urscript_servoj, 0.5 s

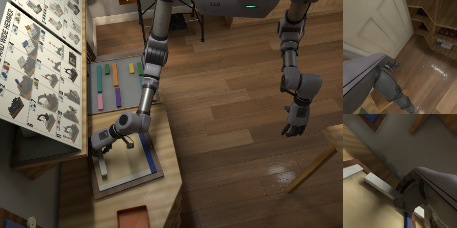R joints 4 10 64 -50 -54 85, 461 -485 866, 6 -31 -95, 49 -82 30, 21, tips 15 28 124, 22 64 126, 5 64 125, -12 41 61, -27 38 55. L joints -32 9 126 6 -80 6, 224 299 916, -38 0 -92, -92 -1 38, 96, tips 15 12 123, 26 -105 124, 5 -106 125, -16 -106 122, -40 -102 103. Torso joints 705. Base. Camera 909 -80 1881, -56 -10 -82, -15 99 -3
servoj([0.0681, 0.1813, 1.1191, -0.8706, -0.9459, 1.4846]) # right
rq_move(200) # right
set_thumb([0.015, 0.028, 0.124]) # right
set_index([0.022, 0.064, 0.126]) # right
set_middle([0.005, 0.064, 0.125]) # right
set_ring([-0.012, 0.041, 0.061]) # right
set_little([-0.027, 0.038, 0.055]) # right
servoj([-0.5537, 0.1517, 2.2011, 0.1019, -1.3913, 0.1010]) # left
rq_move(0) # left
set_thumb([0.015, 0.012, 0.123]) # left
set_index([0.026, -0.105, 0.124]) # left
set_middle([0.005, -0.106, 0.125]) # left
set_ring([-0.016, -0.106, 0.122]) # left
set_little([-0.040, -0.102, 0.103]) # left
set_torso([0.705])
set_base([0.000, 0.000, 0.0000])

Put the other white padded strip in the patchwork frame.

servoj([0.1741, 0.1756, 0.9526, -0.9498, -0.8896, 1.5472]) # right
rq_move(238) # right
set_thumb([0.016, 0.034, 0.123]) # right
set_index([0.022, 0.061, 0.125]) # right
set_middle([0.005, 0.062, 0.125]) # right
set_ring([-0.011, 0.041, 0.061]) # right
servoj([-0.5532, 0.1530, 2.2009, 0.1038, -1.3923, 0.1020]) # left
set_base([0.000, 0.000, 0.0001])
